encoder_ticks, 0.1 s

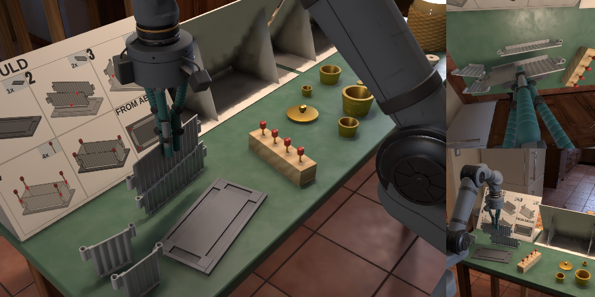R joints 15 -20 34 84 -20 72 -54, 624 -5 147, 1 0 -100, 63 -77 1, 7. Torso joints 723. Base. Camera 106 425 614, 55 -60 -58, -75 -66 -2
2221,1818,2430,3008,1819,2869,1430,7,723,0,0,2048

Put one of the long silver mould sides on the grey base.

2242,1793,2391,3116,1846,2792,1447,0,723,0,0,2048
